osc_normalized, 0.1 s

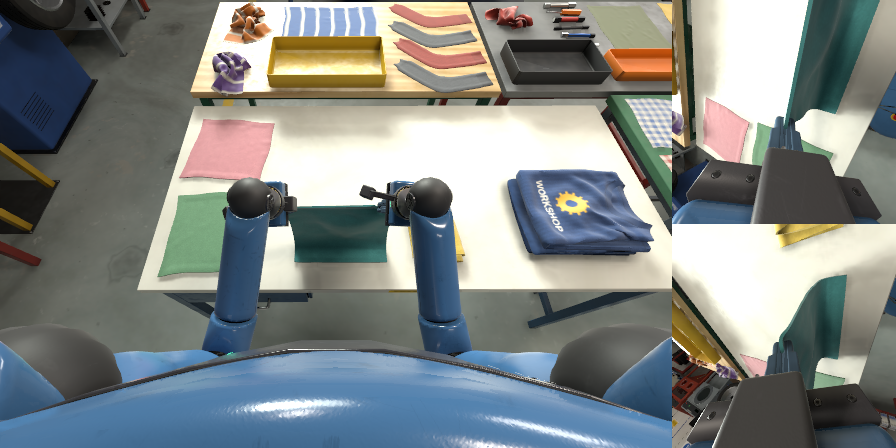R 488 -120 1014, 45 20 -87, -89 5 -45, 3. L 487 120 1014, 45 -13 -88, -89 -3 -45, 3. Base. Head 0 62. Camera 94 0 1662, 47 0 -88, 0 -100 0

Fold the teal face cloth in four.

[0.069, -0.001, -0.061, -0.003, 0.018, 0.003, 1.00, 0.068, 0.002, -0.058, 0.003, 0.019, 0.011, 1.00, 0.000, 0.000, 0.000, 0.000, 0.000]
